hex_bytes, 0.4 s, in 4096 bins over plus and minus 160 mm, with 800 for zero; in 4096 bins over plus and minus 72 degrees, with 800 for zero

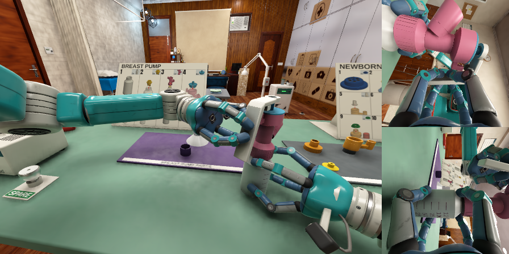R 145 198 248, -69 5 72, 48 -71 52, 64, tips 0 -43 122, 35 0 123, 0 34 123, -41 0 122. L 90 97 216, 64 0 -77, 65 -54 54, 11, tips 0 12 122, 12 0 122, 0 -13 122, -12 0 123. Base. Head 36 23. Camera 255, 0 39 92, 100 0 0

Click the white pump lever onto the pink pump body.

8008008008008008009C18008008008008008008008008008008008008667B97FB800800800FF0800800800800800800800800800800800800800800800800800
